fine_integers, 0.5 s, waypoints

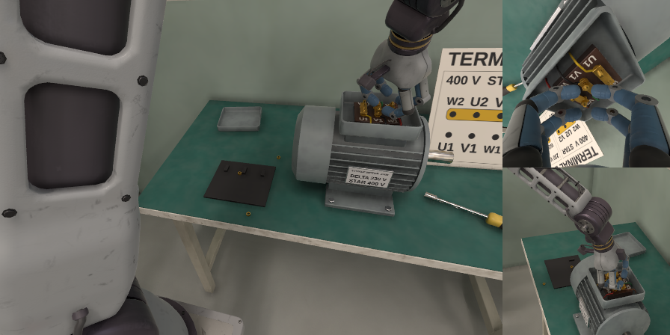R 819 -340 237, 37 -6 -93, 64 74 21, 13, tips 19 -15 131, 18 15 131, -18 14 131, -18 -15 130. Base. Camera 275 -215 535, 70 23 -68, 25 -96 -7
81901,-34041,23664,10094,25791,1149,1338,1859,-1488,13065,1842,1450,13059,-1842,1438,13063,-1842,-1473,13025,0,0,0

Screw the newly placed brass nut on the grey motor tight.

82148,-33749,23191,7171,26820,1796,1318,1858,-1482,13065,1842,1486,13099,-1842,1459,13075,-1842,-1399,13002,-26,-1,0
